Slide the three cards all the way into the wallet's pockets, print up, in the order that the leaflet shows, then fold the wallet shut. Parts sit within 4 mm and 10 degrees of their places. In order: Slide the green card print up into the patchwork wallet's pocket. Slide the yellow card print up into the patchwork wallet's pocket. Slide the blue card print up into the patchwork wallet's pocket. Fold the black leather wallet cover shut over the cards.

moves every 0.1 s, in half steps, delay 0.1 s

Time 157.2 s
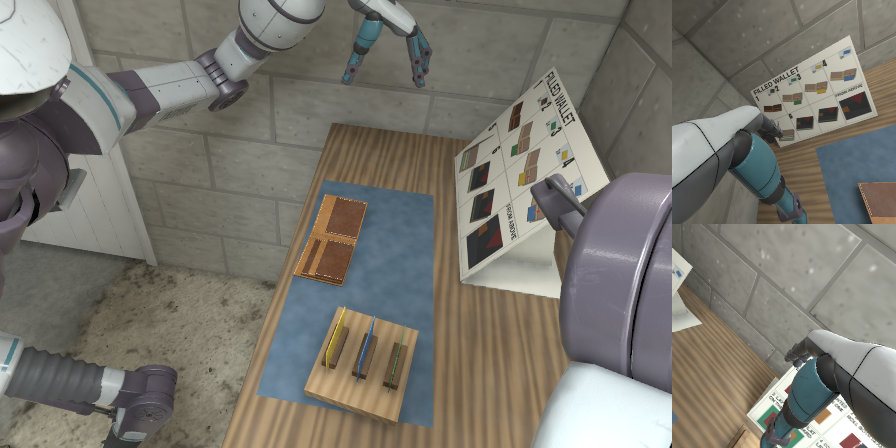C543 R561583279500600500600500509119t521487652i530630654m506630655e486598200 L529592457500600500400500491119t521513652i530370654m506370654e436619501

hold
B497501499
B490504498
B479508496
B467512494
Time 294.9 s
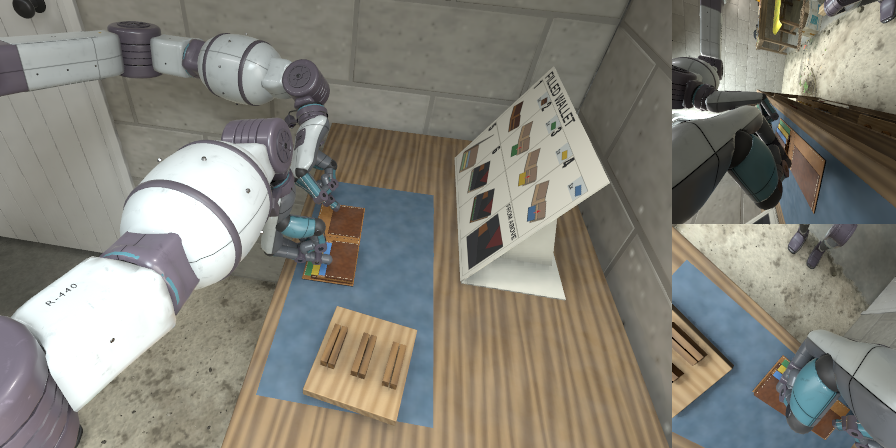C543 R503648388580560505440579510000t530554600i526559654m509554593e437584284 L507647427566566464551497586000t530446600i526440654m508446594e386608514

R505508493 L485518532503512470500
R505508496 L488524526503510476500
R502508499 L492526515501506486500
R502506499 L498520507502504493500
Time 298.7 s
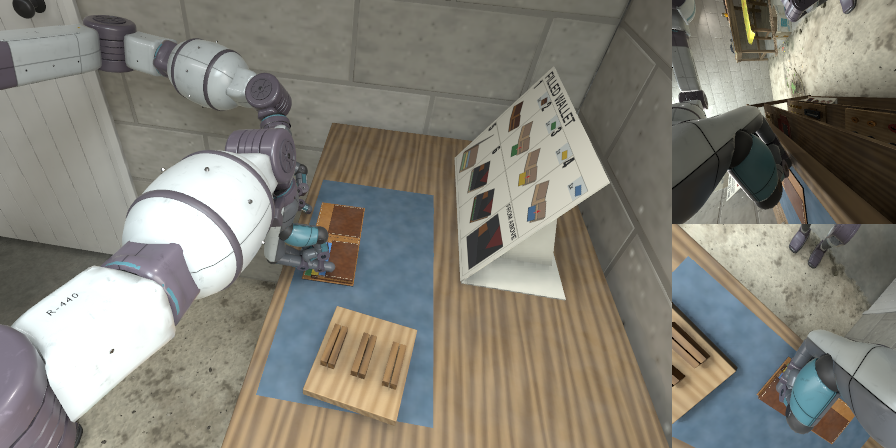C543 R504650387580560504440579510000t529554600i526559653m509554593e437585284 L492654431574554460556485582000t530445600i526440654m508446594e370609522

Ri500499500 L506498500i500501500
L513496499
Ri500501500 L521496500
L527496503
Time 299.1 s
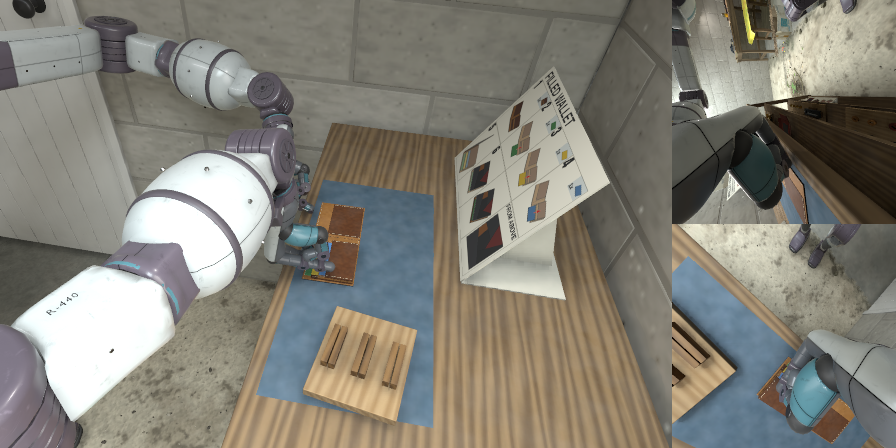C543 R503650387580560504440579510000t529554600i526559653m509554593e437585284 L494653430574554459556485582000t530445600i526440654m508446594e372609521

Ri500501500 L530498503
Ri500502501 L530500501
L531502502e525500489
L531502502
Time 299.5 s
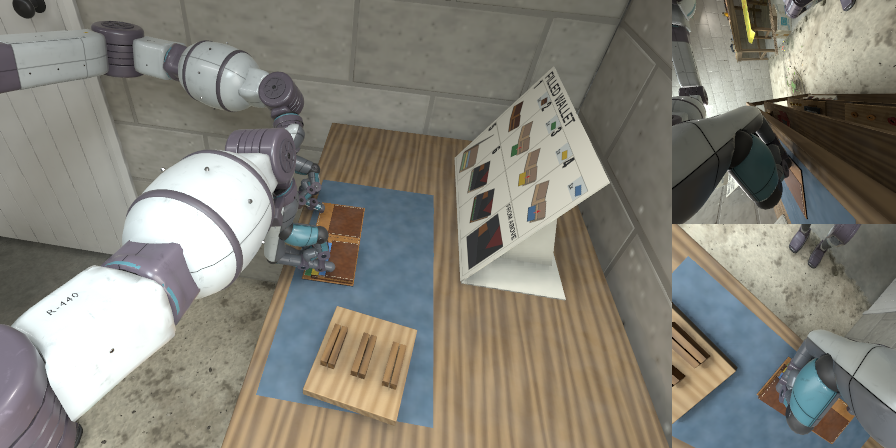C543 R503650387580560504440579510000t529554600i526559654m509554593e437585284 L501653431573554459556485582000t530445600i526440654m508446594e377610519

Ri499501500 L523504501i500501500
L511508501
L503510500i500501500
Ri499502501 L501512502
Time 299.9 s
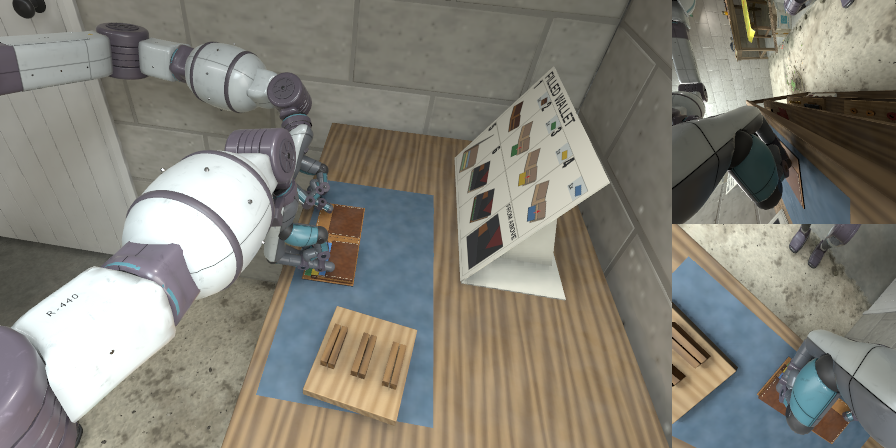C543 R503650386580560504440579510000t529554600i526559653m509554593e437585283 L503653431574554459556485582000t530446600i526440654m508446594e379611518

Ri500501500 L501514502
hold
hold
Ri500498500 L503508500
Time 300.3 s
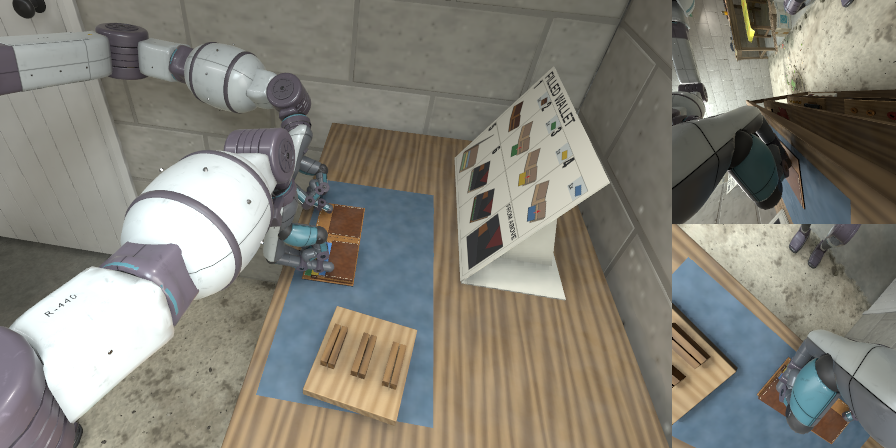C543 R503650386580560504440579510000t530554600i526560653m509554593e437585283 L503653431574554459556485582000t530445600i526440654m508446594e379611518

Ri500497499 L503500500
Ri500498500 L503488500502498506500
Ri500501501 L504474499502494511500
Ri500500501 L506466498503490521500
Ri500501500 L506466498504488531500
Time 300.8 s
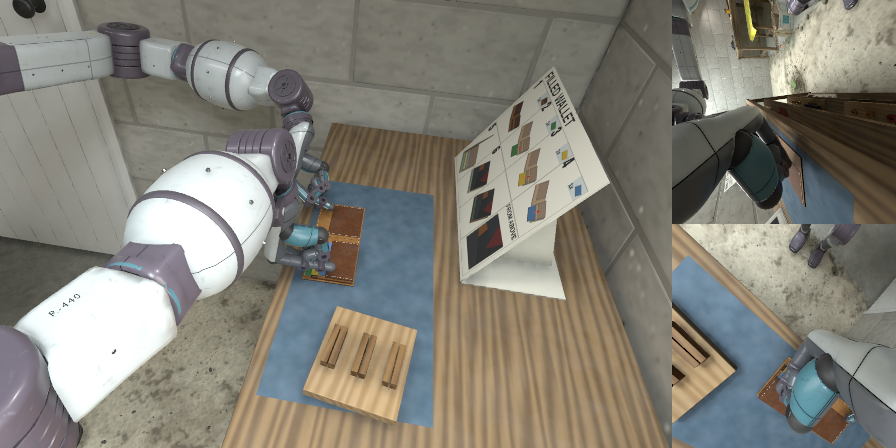C543 R504650387580560504440579510000t530554600i526559653m509554593e437585284 L504650431572558462554488583000t530445600i526441654m508446594e381609517

L510472499503486537500e539468481
L513478502503486537500
Ri500502501 L516480500505486536500
L516484500505486536500
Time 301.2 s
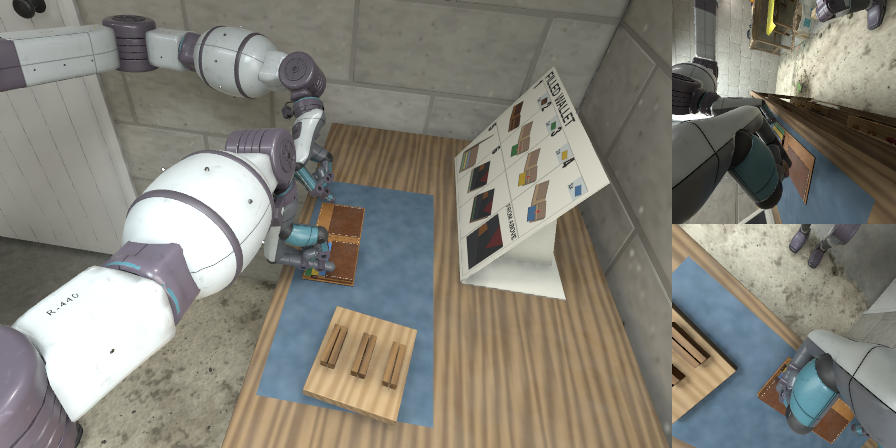C543 R504650387580560504440579510000t529554600i526559653m509554593e437585284 L505645432558575470548498588000t530445600i526441654m508446594e389603513

Ri500501500 L516488500505488533500
L515494502504490529500
Ri499501500 L511496501503492519500
Ri499502501 L508498501502494511500
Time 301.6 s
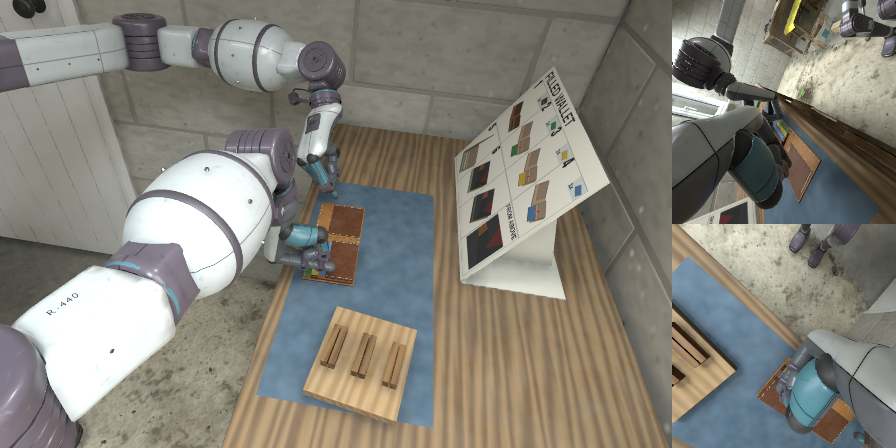C543 R504650386580560504440579510000t529554600i526559653m509554593e437585284 L508643432542587476540506591000t530445600i526441654m508446594e397601507

Ri499503501 L504498502501496507500
Ri499502501
hold
hold
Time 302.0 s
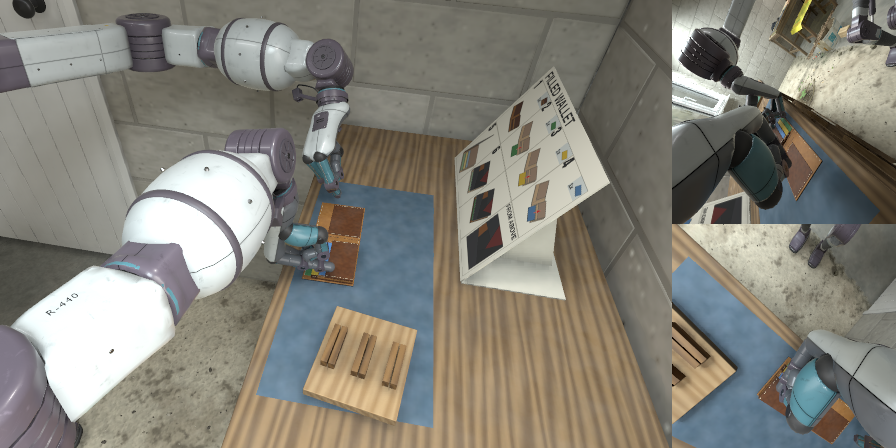C543 R503650386580560504440579510000t530554600i526559654m509554593e437585284 L509643432539589477538507592000t530445600i526441654m508446594e398601506

Lt500500502i500497501
Lt499502520i498480504
Lt496522546i496458505
Lt493556548i497447501
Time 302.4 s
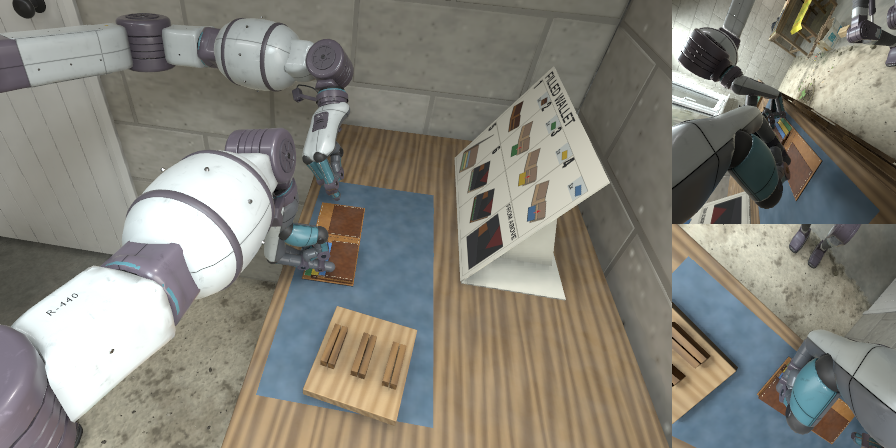C543 R503650386580560504440579510000t529554600i526559654m509554593e437585284 L508643432539589478538507592000t528449624i524419658m508446594e398601506

Lt494560529i498455496
Lt496542506i499473494
Lt499519497i500486496
Lt499508498
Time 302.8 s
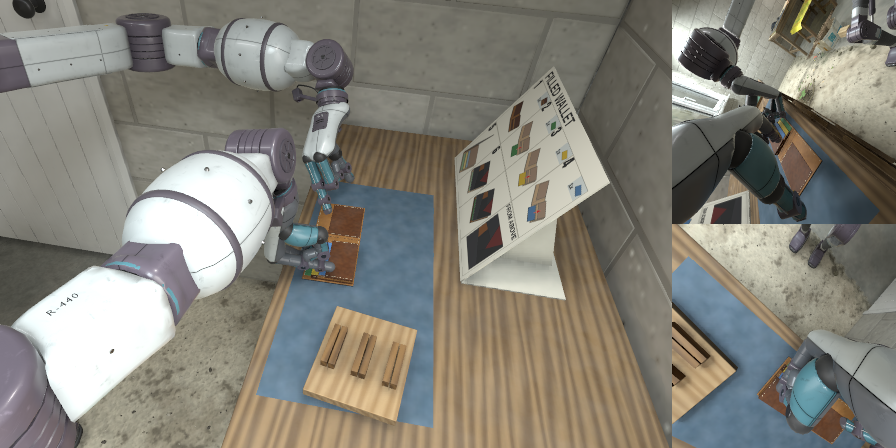C543 R503650386580560504440579510000t529554600i526559653m509554593e437585284 L508643432539589478538507592078t522509653i522377655m508446594e398601506

Li500494498
Lt500494501i500503500
Ri499502501 L500500500500500503500t500489501i499507500
L503500500501498504500t500487501i499508500
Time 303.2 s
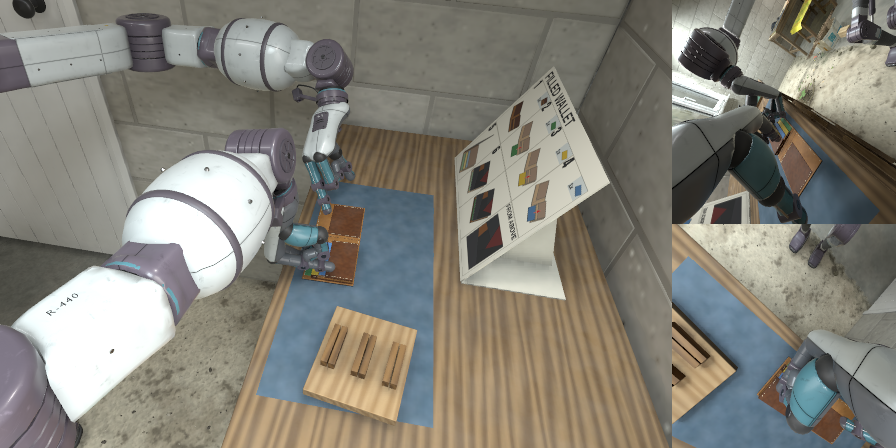C543 R503650387580560504440579510000t529554600i526559654m509554593e437585284 L508643432539589477538507592073t522506653i522380656m508446594e398601506

L504502499502496509500t500489500i500508499e512488492
Ri500501500 L504502499502494514500t500489500i500509500
Ri499502501 L507500499502492517500t500489500i500510500
Ri499503501 L508502501502492520500t500490496i500510495
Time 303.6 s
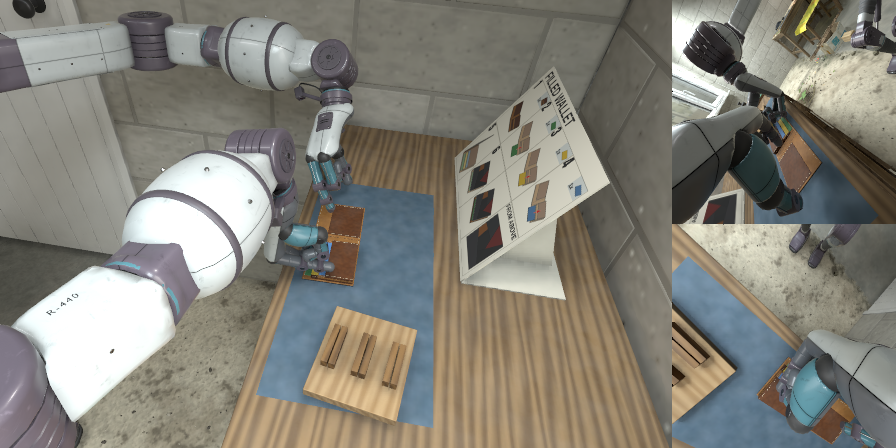C543 R503650387580560504440579510000t530554600i526560654m509554593e437585284 L509644432530593480533509594050t521490653i521394655m508446594e401599504

Ri499504501 L510504499503492521500t501490490i501510490
Ri499502501 L511504501503492521500t502490484i502509485
Ri499503501 L511504501503492521500t502493486i503509485
Ri499504501 L511506501503490521500t501496490i501503492
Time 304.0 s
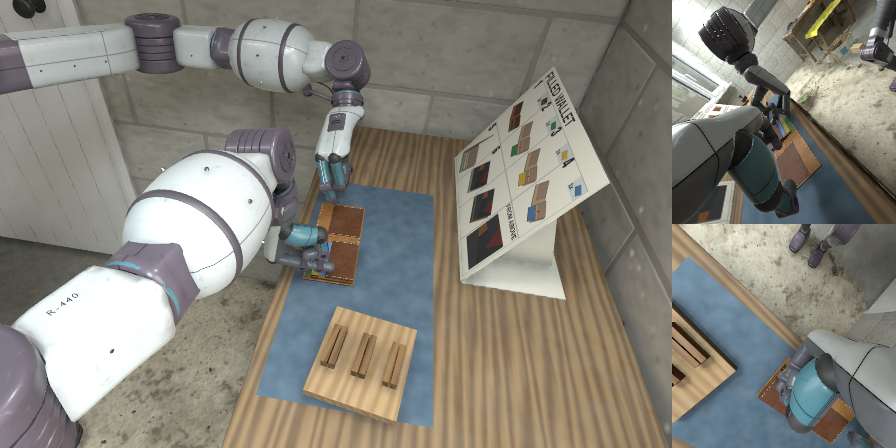C543 R503650387580560504440579510000t530554600i526560654m509554593e437585284 L510644432518597483527512596032t524478638i524407639m508446594e407598498

Ri499502501 L510510499503490521500t500494495i501503496
L510512499503492521500t500498499i500501500m500500499
Ri499503501 L510516499503494519500t501494499i501506499m501500497
Ri499501500 L510516499503494516500t500501500i500502500m501500500e521494476
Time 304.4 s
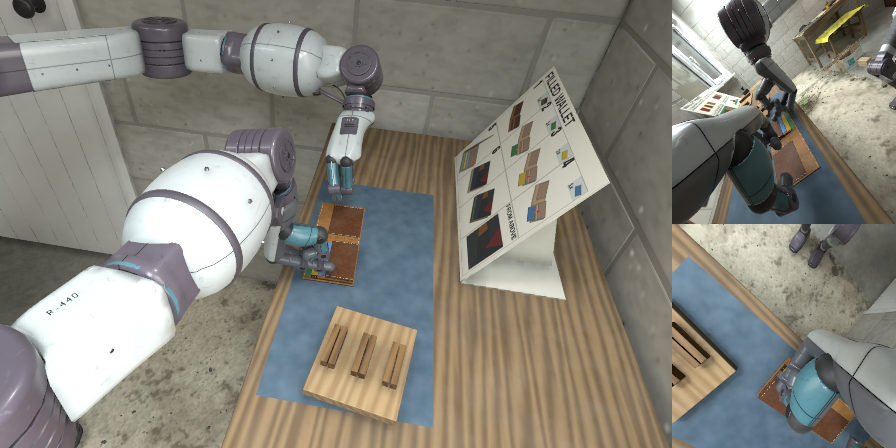C543 R503650387580560504440579510000t530554600i526560654m509554593e437585284 L512647432504599485519514597025t524474634i525410635m508446592e412598492

L506516500502494511500i500502499
Ri499502501 L504510502502496509500t499500500i500499500m500500501
Ri499504501 L503506500t500498500
Ri499503501
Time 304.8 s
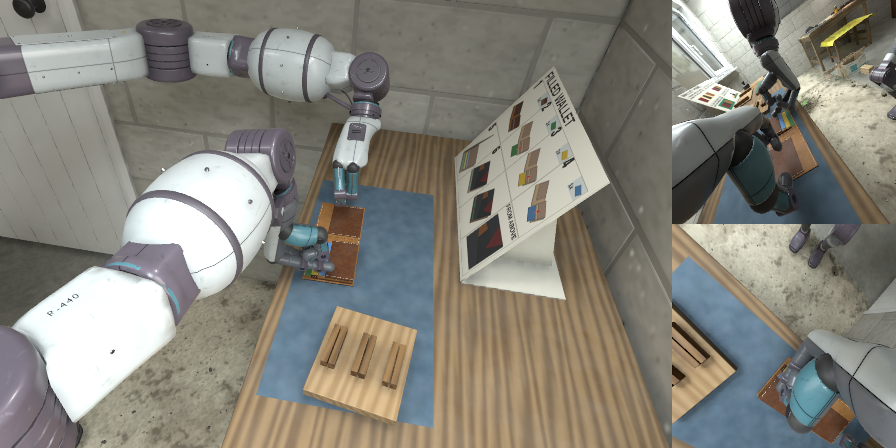C543 R503650387580560504440579510000t530554600i526560654m509554593e437585283 L513649433498599486515514598024t524473633i525411635m509446593e415598490

Ri499502501
Ri499503501
Ri500500499 Li503506503
Li503506502
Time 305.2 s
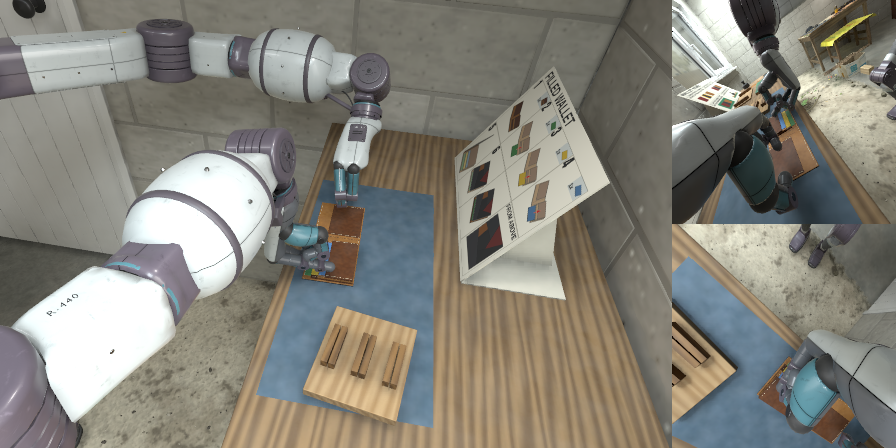C543 R504650387580560504440579510000t529554600i526559654m509554593e437585283 L513649432498599487515514598023t524472633i526412636m509446593e415598490

Li504511496
Ri499502500 Li503511495
Li502510495
Ri499503501 Li501510494
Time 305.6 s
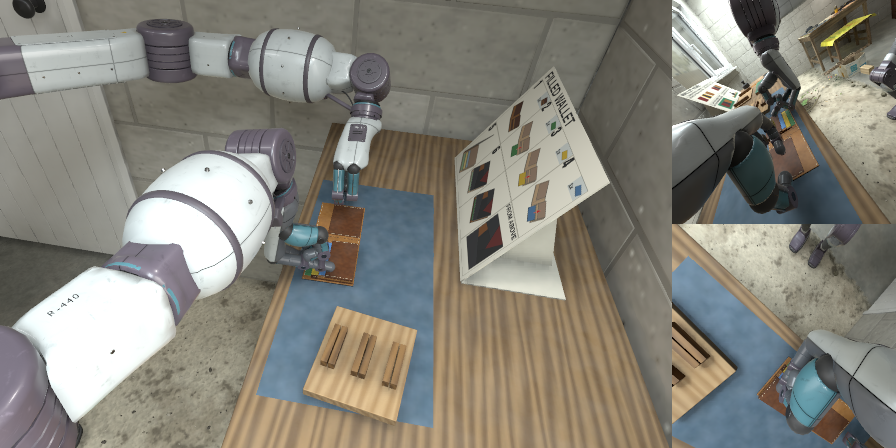C543 R503650387580560504440579510000t529554600i526559653m509554593e437585283 L513649432498599487515514598016t524472633i530426632m509446593e415598490

Li501510494
Li501509493
Li500508493
Li499508493
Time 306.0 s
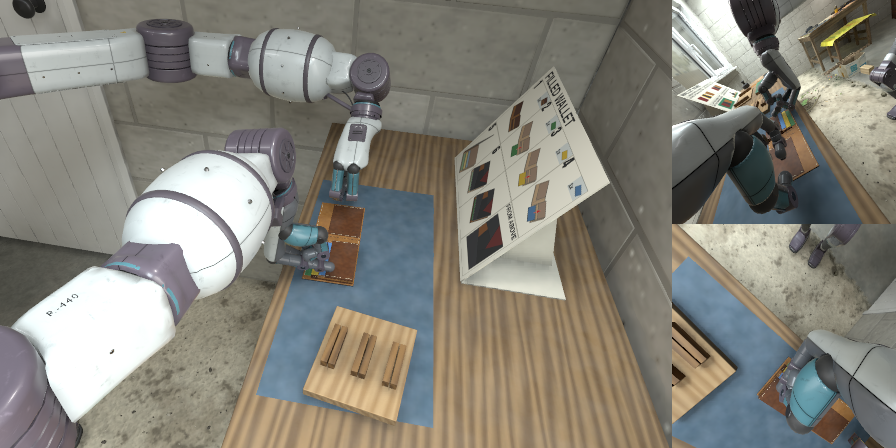C543 R503650387580560504440579510000t530554600i526560654m509554593e437585283 L513649432498599487515514598009t524472633i531438623m509446593e415598490

Li499507492
Li499507492
Li499506492
Li499506492
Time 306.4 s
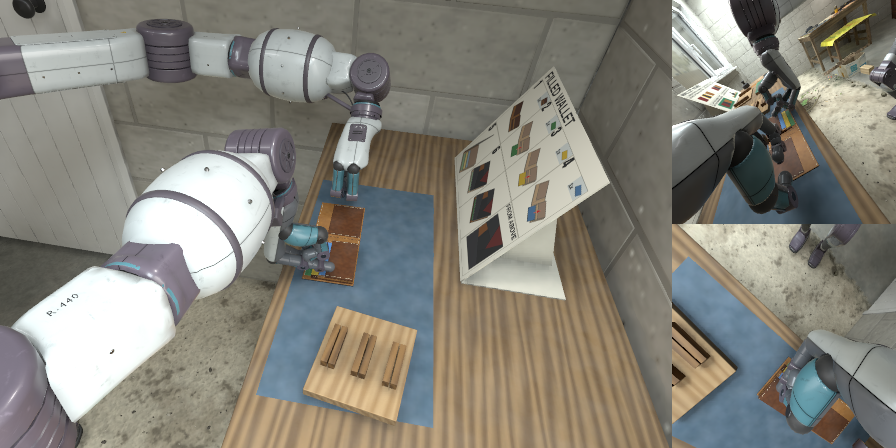C543 R503650387580560504440579510000t530554600i526560654m509554593e437585283 L513649432498599487515514598005t524472633i530447613m509446593e415598490

L500504500503500500500i500505492
L502508499507500499500i500505493
L502512496511500498500i500505494
L500516494513500497500i499505495
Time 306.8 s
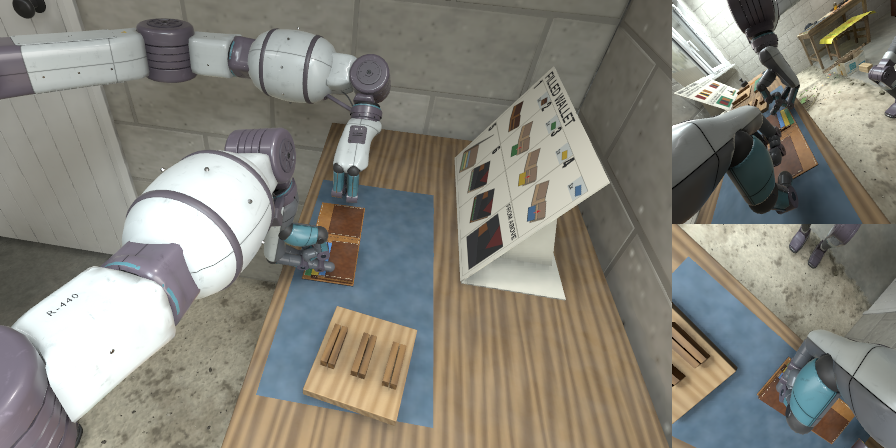C543 R503650387580560504440579510000t530554600i526560654m509554593e437585283 L513651432499600491515509598002t524472633i530454603m509446593e415597489

L499520493514500498500i499505495
L500522494514500498500
L499522493514500498500
L498520494511500498500
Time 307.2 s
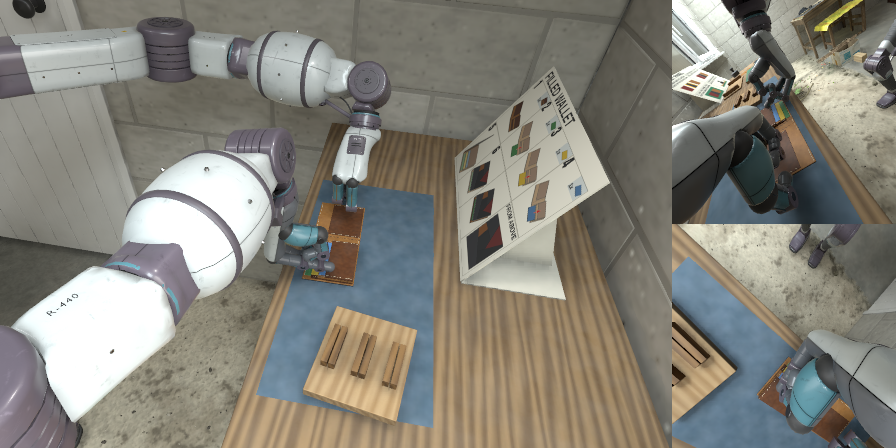C543 R503650387580560504440579510000t530554600i526560654m509554593e437585283 L513655431500600501515499599000t524472633i529459598m509446593e416597489

L499514496
L500510500
hold
hold
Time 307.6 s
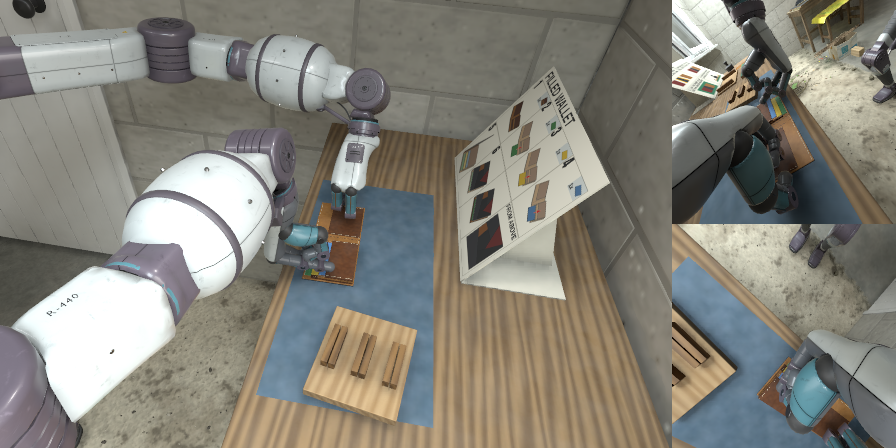C543 R503650387580560504440579510000t530554600i526560654m509554593e437585283 L513657431501600504515496599000t524472633i529459598m509446593e416597489

L500502500
hold
hold
hold
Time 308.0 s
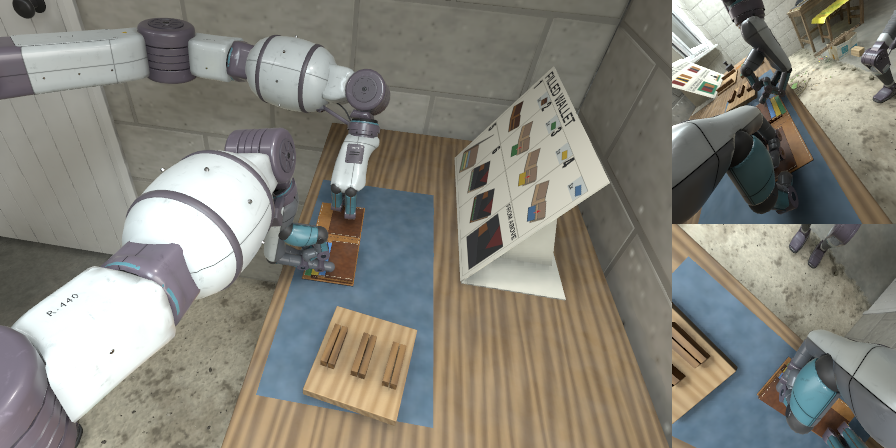C543 R503650387580560504440579510000t530554600i526560654m509554593e437585283 L513657431501600503515496599000t524472633i529459598m509446593e416597489

R500502500
L502502499
L502504499
L502506499
R500504500
L500502500
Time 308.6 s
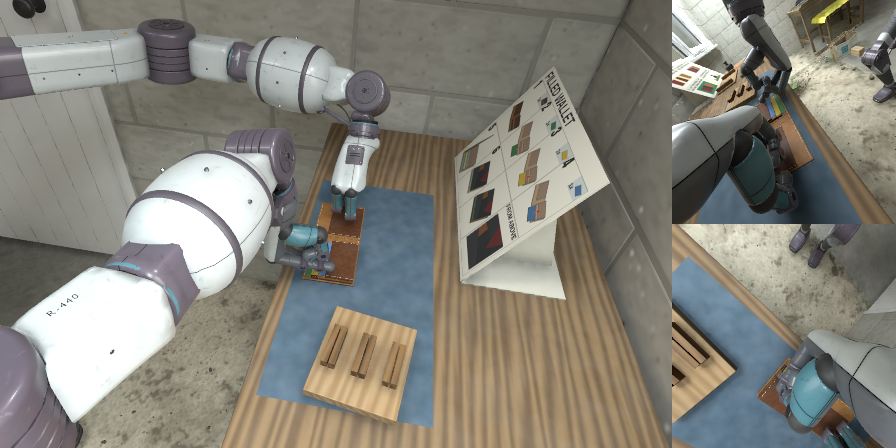C543 R503650387580560504440579510000t530554600i526559653m509554593e437585283 L513658431501600503515496599000t524472633i529459598m509446593e416598488

L500502500
hold
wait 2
L500502500
L501504502
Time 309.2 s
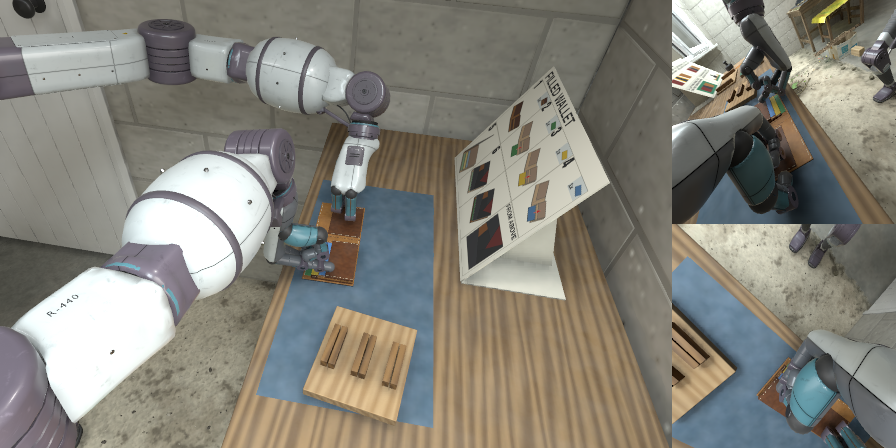C543 R503651387580560504440579510000t530554600i526559653m509554593e437585283 L513659431501600503515496599000t524472633i529459598m509446593e416598488

Ri499504501
L500504500
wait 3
Ri499505501 L502504499
L500506497
hold
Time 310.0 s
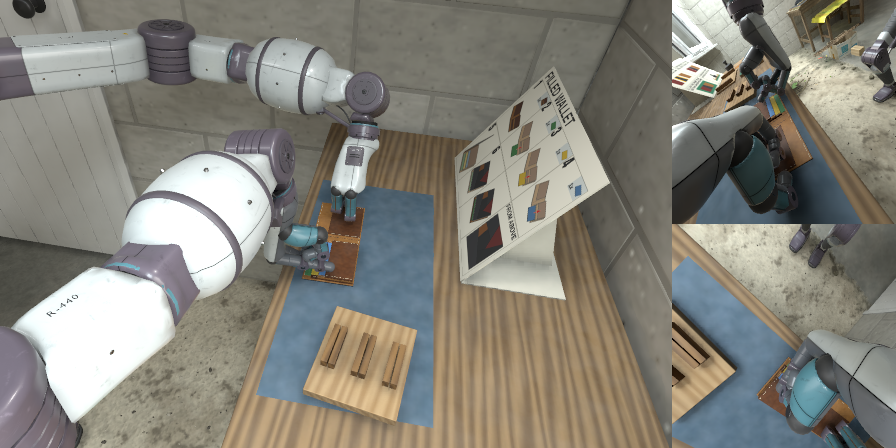C543 R503651387580560504440579510000t529554600i526558653m509554593e437585283 L513659431501600504515496599000t524472633i529459598m509446593e416598488

Ri499506502 L500506494
L500504494e502494499
L499504493
L499506493
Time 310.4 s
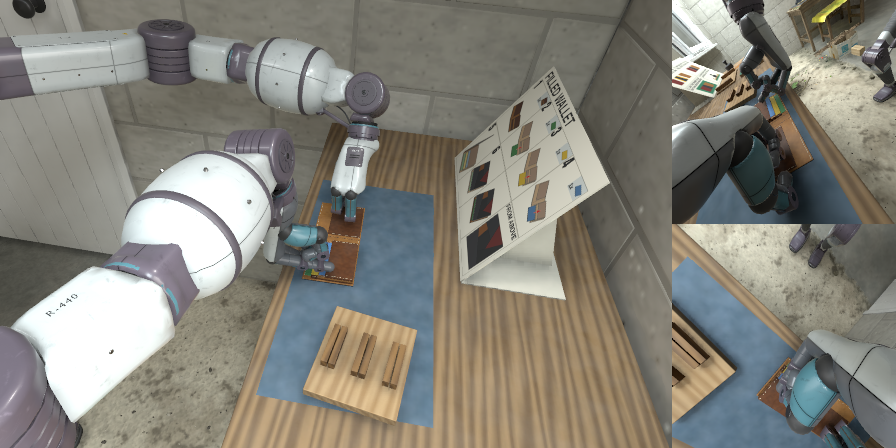C543 R503650387580560504440579510000t530554600i526559654m509554593e437585283 L513659430501600504515496599000t524473633i529459598m509446593e416597488

L499506493
L499506493
L501506492
hold
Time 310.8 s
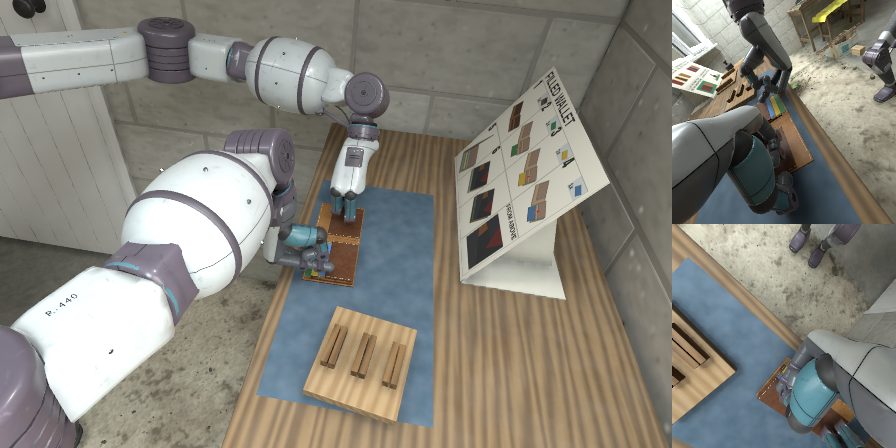C543 R503651386580560504440579510000t530554600i526559653m509554593e437585283 L512659430501600504515496599000t524473633i529459598m509446593e416597488

Ri499506502 L500506494
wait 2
L500504497
L500502497
L499500496
L499498496
L500494497
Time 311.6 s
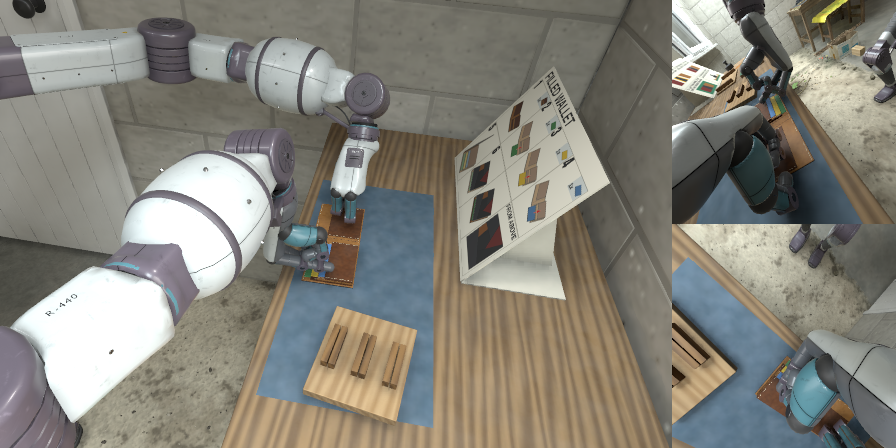C543 R503650386580560504440579510000t530554600i526559654m509554593e437585283 L512658429501600504515496599001t524473634i529459598m509446593e416597488

L500492497t500499499
L500490497
L499492496
Ri498506502 L500492497
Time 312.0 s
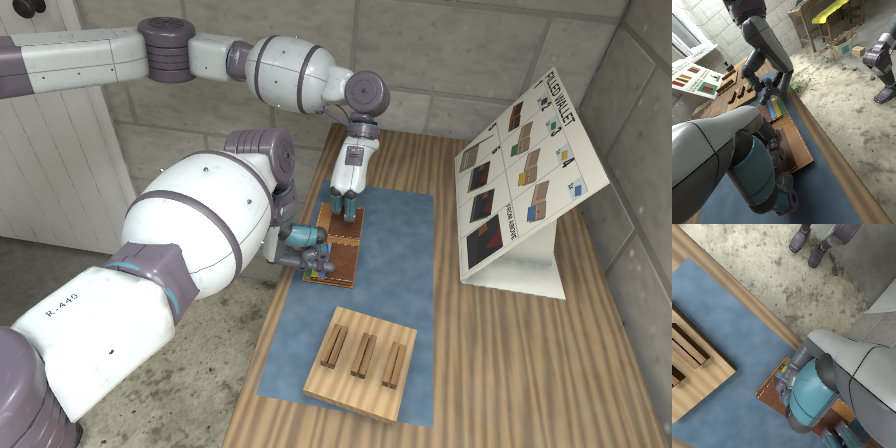C543 R503650386580560504440579510000t530554600i526559654m509554593e437585283 L512657429501600503515497599001t524474634i529459598m509446593e416597488

L500492497
L502492496
L502492496
hold
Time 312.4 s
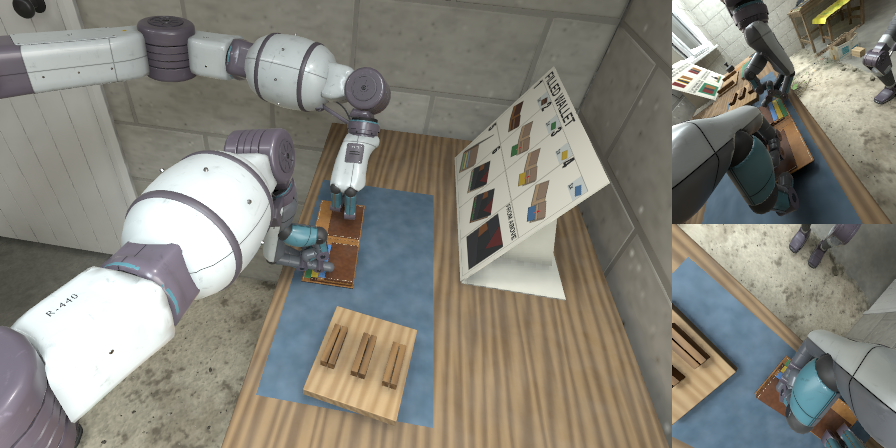C543 R503650386580560504440579510000t530554600i526560654m509554593e437585283 L512655428501600503515497599001t524474634i529459598m509446593e416596488

L500498497
hold
hold
Ri499506501 L502498499
Ri499505501 L500496497
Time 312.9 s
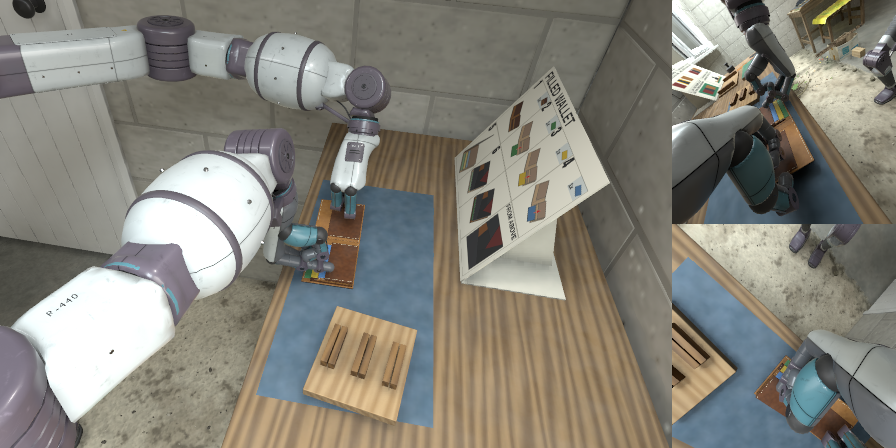C543 R503651386580560504440579510000t530554600i526560653m509554593e437585283 L512655428501600503515497599001t524474634i529459598m509446593e416596488

Ri498507502 L500494497
Ri499503501 L500492497
Ri498507502 L502490496
Ri499500500 L499488496
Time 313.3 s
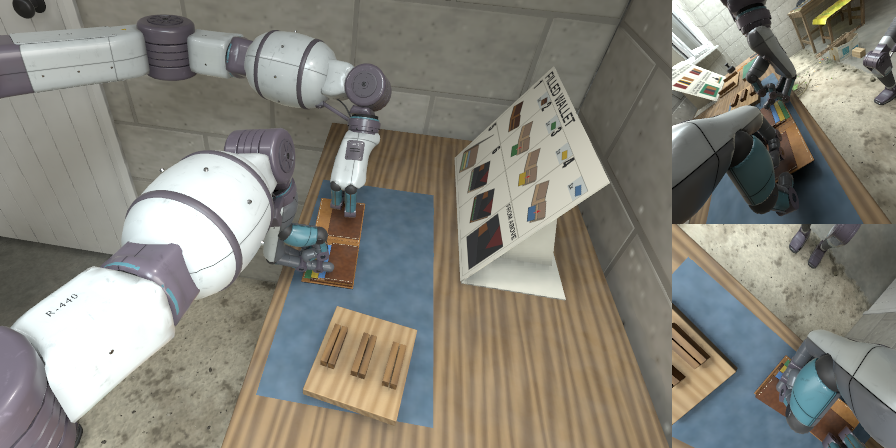C543 R503651386580560504440579510000t530554600i526560653m509554593e437585283 L512653428501600503515497599001t524474634i529459598m509446593e416595488

Ri499505501 L499488496
Ri500498499 L499488496
Ri499503501 L500488494
Ri500496499 L500488494
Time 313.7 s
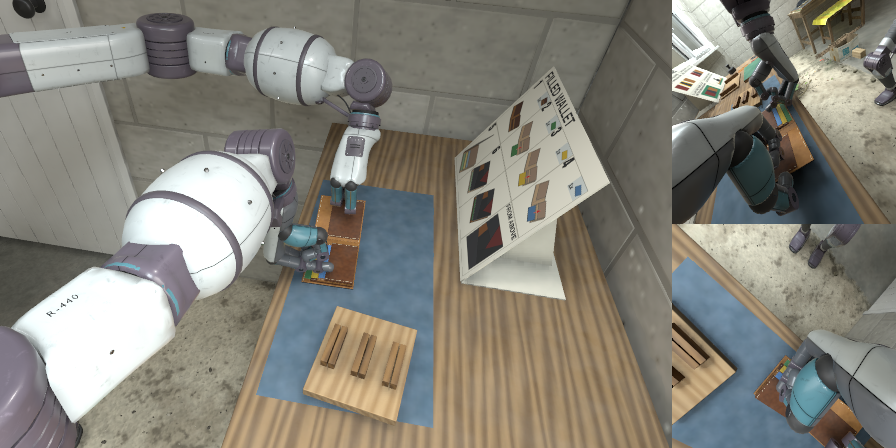C543 R503651386580560504439579510000t530554600i526558652m509554593e437585283 L512650427501600503515496599001t524473633i529459598m509446593e416594488

Ri499500500 L499490496
Ri501495498 L499490496
Ri500500501 L499492496e500488500
Ri500502501 L500494497
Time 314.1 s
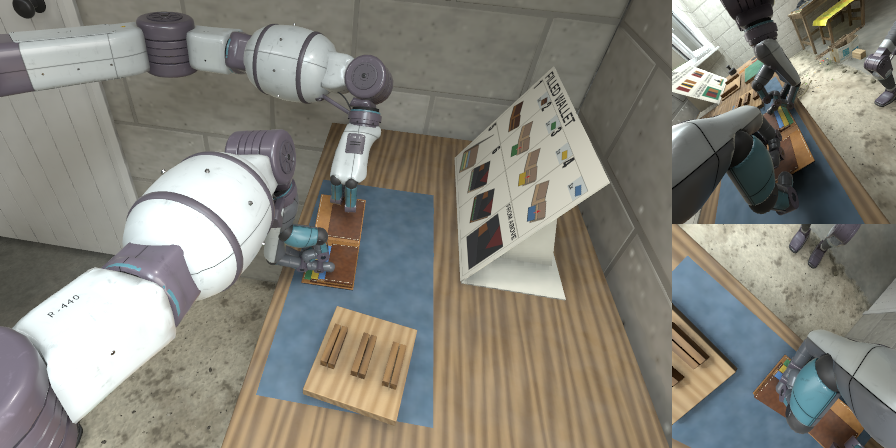C543 R503651387580560504439579510000t530554600i527556652m509554593e437585283 L512648426501600503515497599000t524473633i529459598m509446593e416593488

Ri499503502 L500496500
hold
Ri499503501 L500500500
Ri500502501
hold
L500500503497500500500
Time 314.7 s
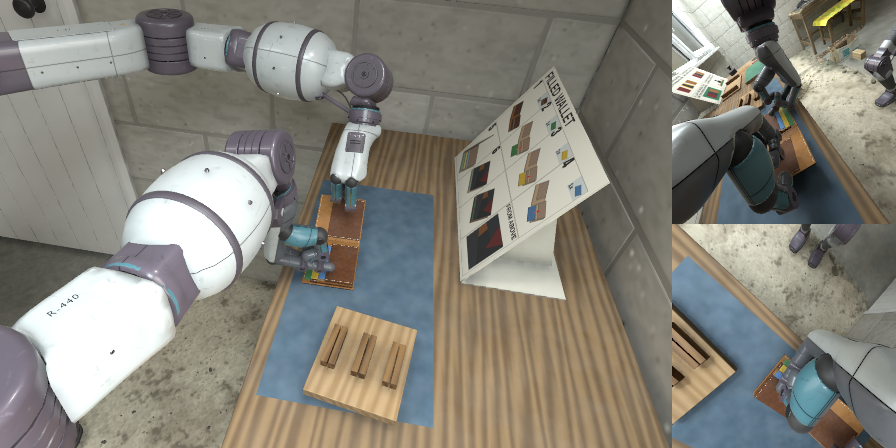C543 R503651386580560504440579510000t530554600i526558653m509554593e437585283 L512648426501600503515496599000t524473633i529459598m509446593e416592488

L501500507493500501500
L501500510489500502500
L502500511483500502500
Ri499502501 L502500511479500503500
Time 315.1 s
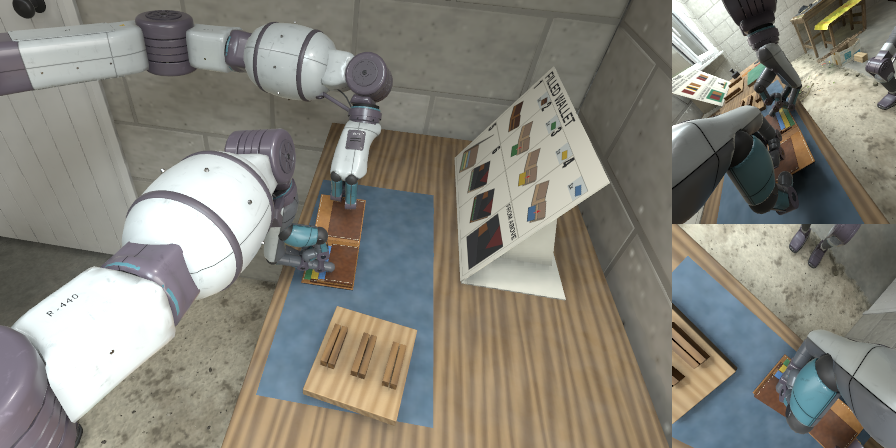C543 R503651387580560504440579510000t530554600i526558653m509554593e437585283 L512648427500600498515502599000t524473633i529459598m509446593e416595489

L502502511474500504500
Ri499503501 L502504509473500505500
L501508507473500505500
L502510506474500504500
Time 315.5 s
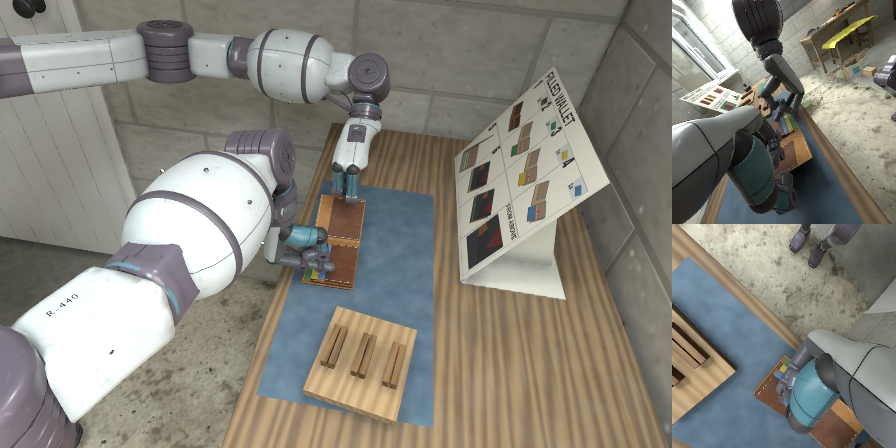C543 R503651386580560504440579510000t529554600i526558653m509554593e437585283 L512648428497598480515520597000t524473633i529459598m509446593e415601489

Ri499503501 L503514503476500503500
Ri499504501 L502518499481500503500e499522496
L499518493487500503500
L498516489493500501500
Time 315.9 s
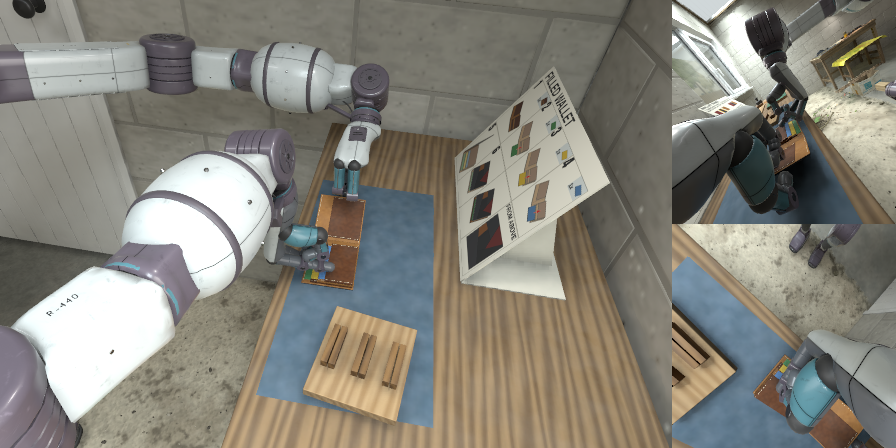C543 R503651386580560504440579510000t529554600i526558653m509554593e437585283 L512650428495594465514535592000t524473633i529459598m509446593e415606488

L498514486
Ri499505501 L498510483
L498504480
Ri499505502 L498496483
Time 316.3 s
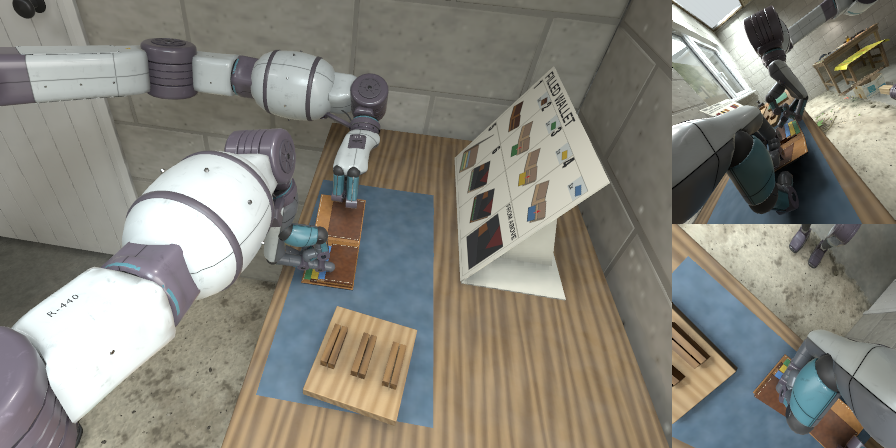C543 R503651386580560504440579510000t529554600i526558653m509554593e437585283 L512653425495593463514537592000t524473633i529459598m509446593e415607488

Ri499506502 L498488489
L499482493
L499480496
L500480494
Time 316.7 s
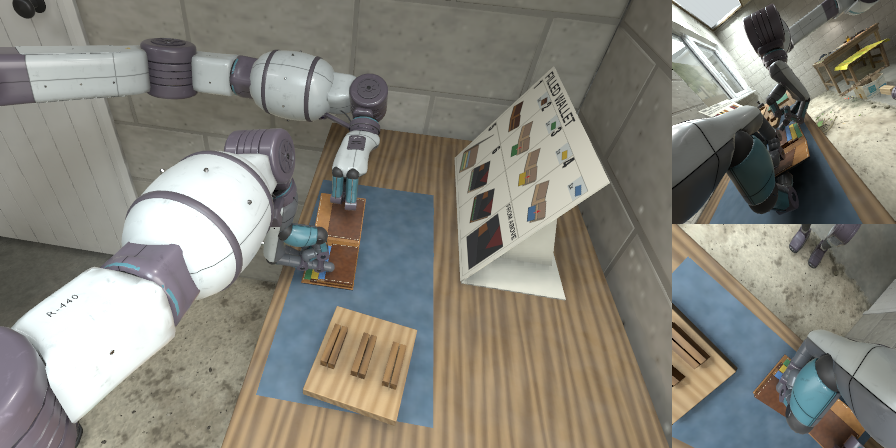C543 R503651386580560504440579510000t530554600i526559653m509554593e437585283 L511650422495593463514537592000t524473633i529459598m509446593e415607488

L499480493
L499480490e501486502
L499482490
L499482490
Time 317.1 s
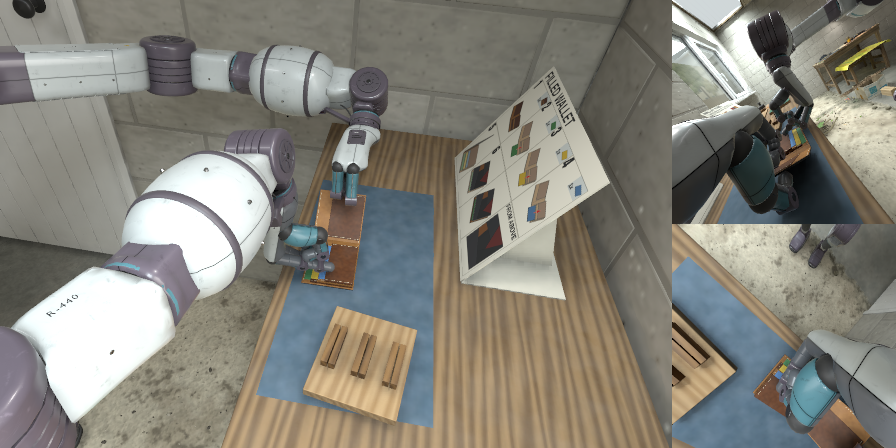C543 R503650386580560504440579510000t530554600i526559654m509554593e437585283 L511646421495593463514537592000t524473633i529459598m509446593e415604488

L499484490
L499482490
L499484487
Ri499506502 L498488489
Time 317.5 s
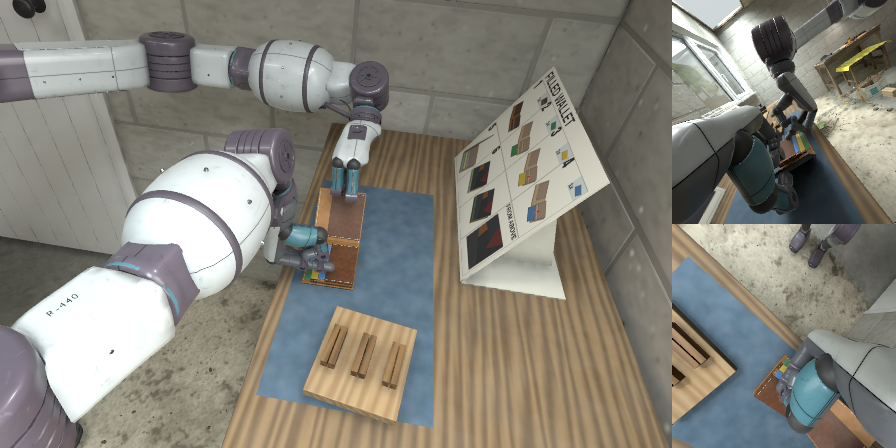C543 R503650386580560504440579510000t530554600i526559653m509554593e437585283 L511642419495593463514537592000t524473633i529459598m509446593e415603488

L498490489
L498492491
L499494493
hold
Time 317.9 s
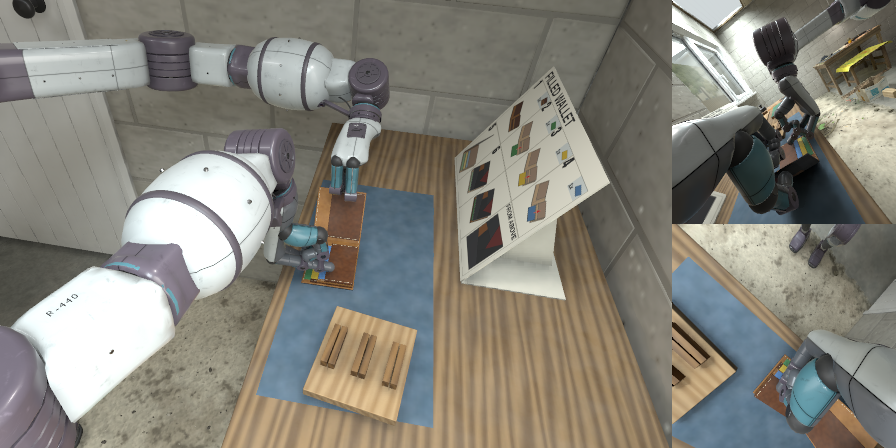C543 R503650386580560504440579510000t530554600i526559654m509554593e437585283 L510640416495593463514537592000t524473633i529459598m509446593e415603489

hold
hold
L500498497
Ri498506501 L500494494
L498492489
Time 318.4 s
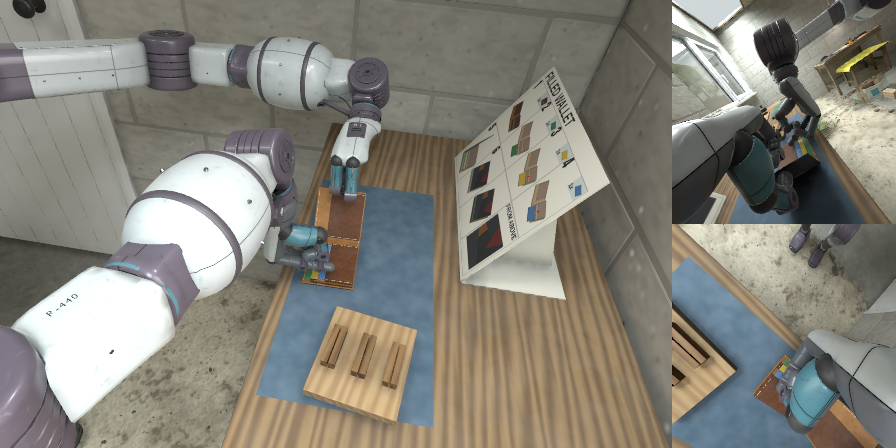C543 R503650386580560504440579510000t530554600i526559654m509554593e437585283 L510640416495593463514537592000t524473633i529459598m509446593e415603488

L498490483
Ri498507502 L497488479
L497484476e502488499
L496486474
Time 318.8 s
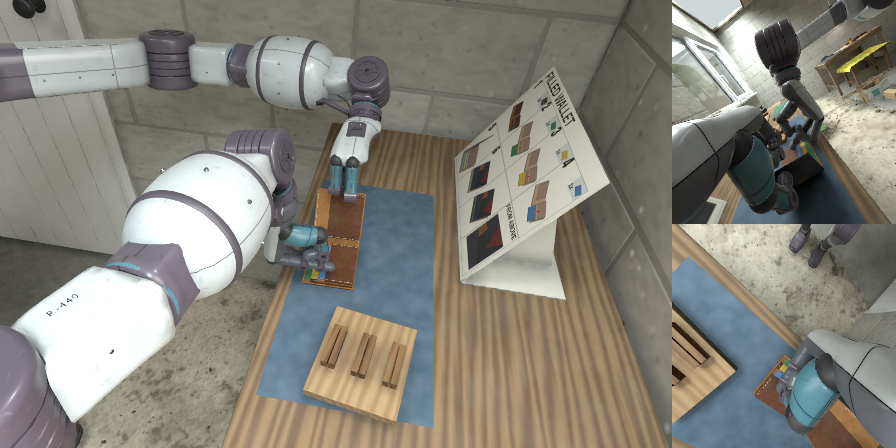C543 R503650386580560504440579510000t529554600i526559653m509554593e437585283 L510637412495593463514537592000t524473633i529459598m509446593e415602488

L496486474
L498492473
L496492471
L495494470
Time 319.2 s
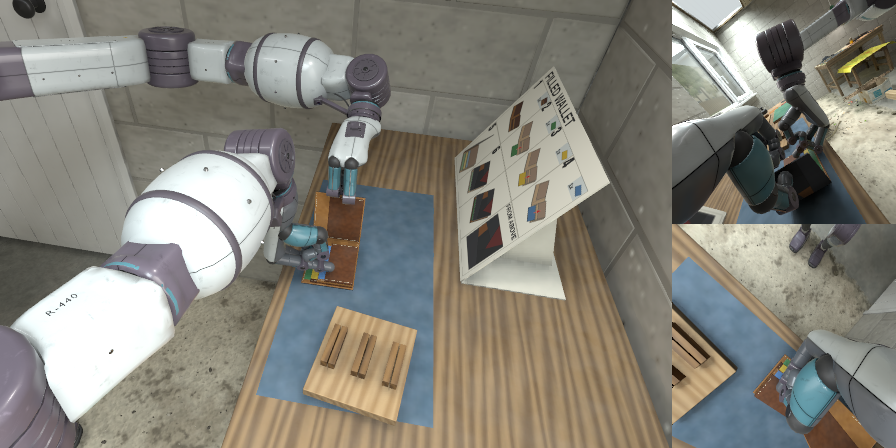C543 R503650386580560504440579510000t530554600i526560654m509554593e437585283 L509635407495593463514537592000t524473633i529459598m509446593e416601487

L495496470
L496498471
L498498470e506494495
L498498470
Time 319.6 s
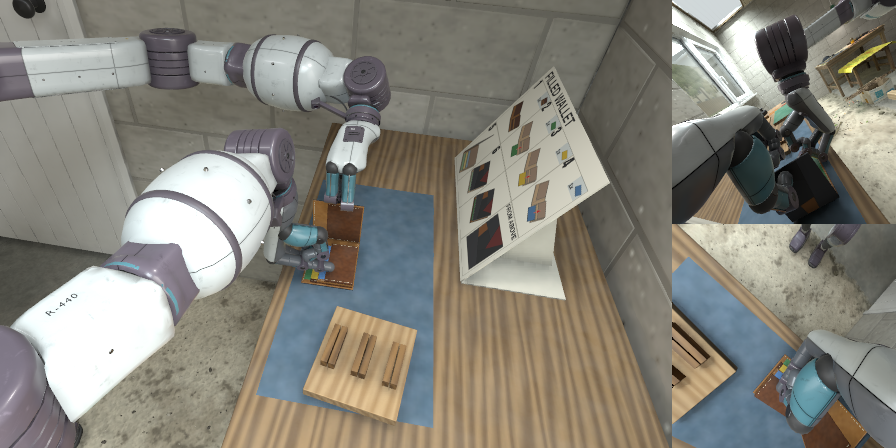C543 R503650386580560504440579510000t530554600i526560654m509554593e437585283 L508634401495593463514537592000t524473633i529459598m509446593e417601486

L499500472
Ri498507502 L499502474
L497504479
L500504484
